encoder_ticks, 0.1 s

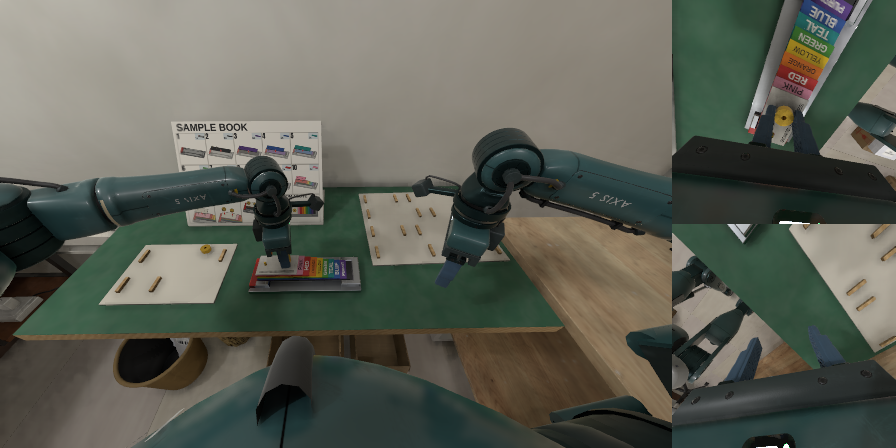R joints 76 68 -69 133 -88 100 11, 327 -253 1027, 0 0 -100, 80 -60 0, 66. L joints 87 23 -95 96 -93 85 164, 450 53 955, 0 0 -100, -100 -3 0, 24. Torso joints 433. Base. Camera 111 -13 1366, 72 -11 -68, -16 -99 0
2918,2826,1266,3561,1051,3182,2168,66,3042,2310,972,3135,992,3012,3919,24,433,0,0,2048

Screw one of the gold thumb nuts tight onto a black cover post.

2918,2826,1266,3561,1051,3182,2169,66,3041,2310,971,3135,991,3011,3919,0,433,0,0,2048
